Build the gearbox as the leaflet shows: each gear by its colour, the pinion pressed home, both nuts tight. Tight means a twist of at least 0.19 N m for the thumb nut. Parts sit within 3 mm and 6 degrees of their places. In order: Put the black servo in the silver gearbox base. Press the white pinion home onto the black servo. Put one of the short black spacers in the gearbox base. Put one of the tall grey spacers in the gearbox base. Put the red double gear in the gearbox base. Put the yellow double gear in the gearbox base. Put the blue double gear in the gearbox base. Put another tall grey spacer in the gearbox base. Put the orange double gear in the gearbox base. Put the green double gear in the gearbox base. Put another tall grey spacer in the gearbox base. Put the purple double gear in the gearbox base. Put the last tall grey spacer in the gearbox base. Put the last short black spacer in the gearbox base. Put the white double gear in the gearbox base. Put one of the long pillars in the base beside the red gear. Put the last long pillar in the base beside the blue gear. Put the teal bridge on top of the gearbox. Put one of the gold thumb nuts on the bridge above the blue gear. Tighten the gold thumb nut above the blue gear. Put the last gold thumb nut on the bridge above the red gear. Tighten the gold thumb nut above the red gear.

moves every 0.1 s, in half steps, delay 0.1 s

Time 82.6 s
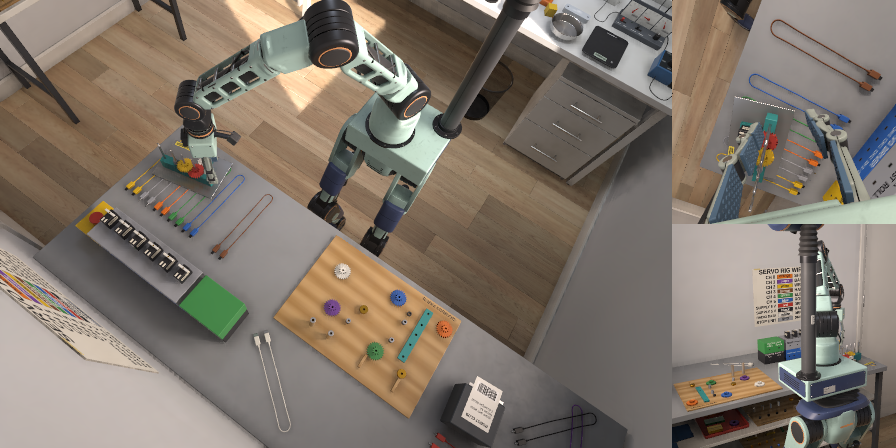C566 R439753398499600499512499401062e511631400

R606514438
R605514437500504497500
R606512435
R608512434499502498500
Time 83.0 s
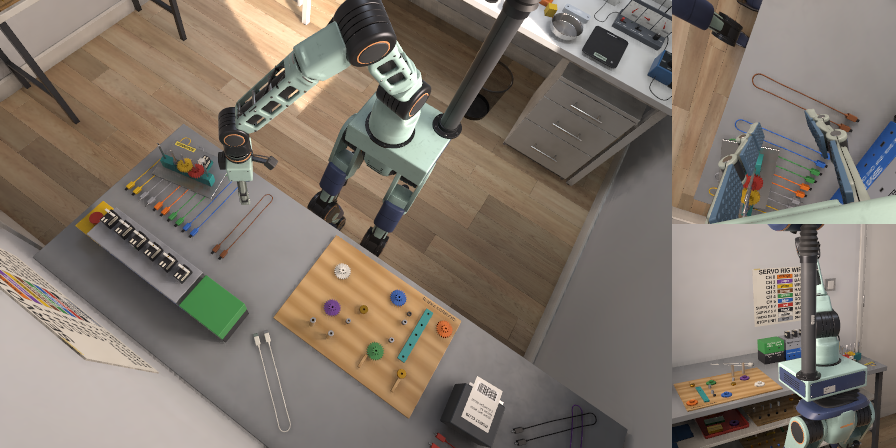C566 R463756384499600500509500400062e524624396

R607514437499504498500
R606514438
R605514437499504498500
R606516435
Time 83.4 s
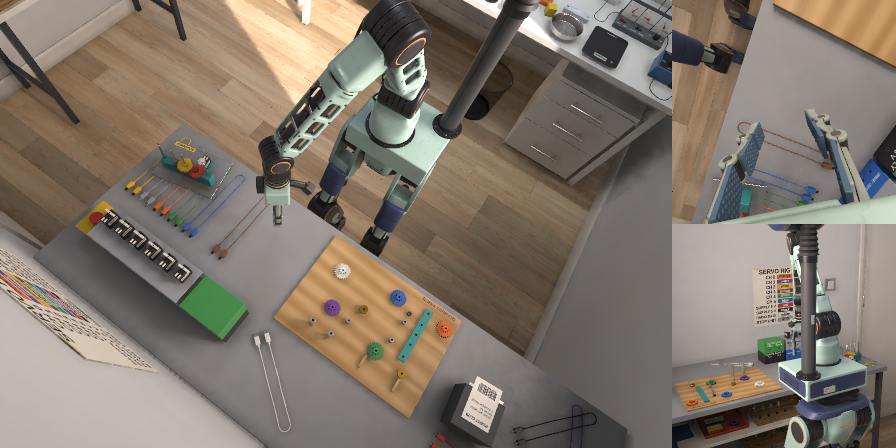C566 R486759369499600499507499400062e537621393

R607516437499502498500
R607516437500504500500
R607516440
R607516440499502498500
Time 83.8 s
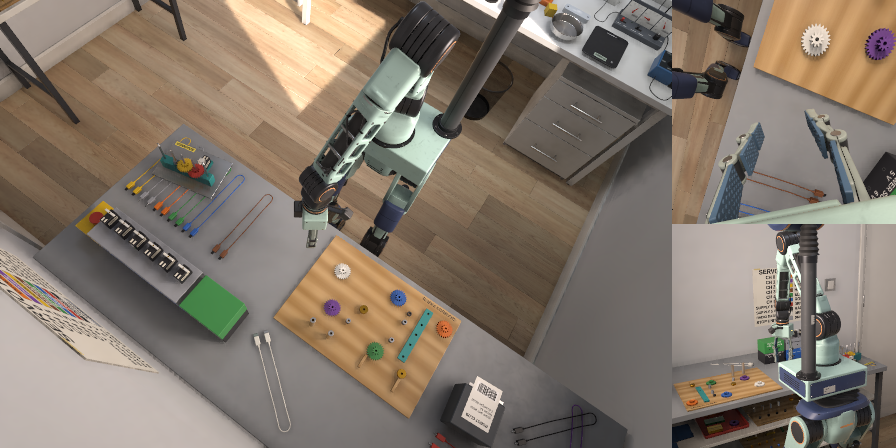C566 R510762355499600499504499400062e549620388

R605518441499504498500
R606518438499504498500
R608518434e561520468
R606518435499502498500e564524469
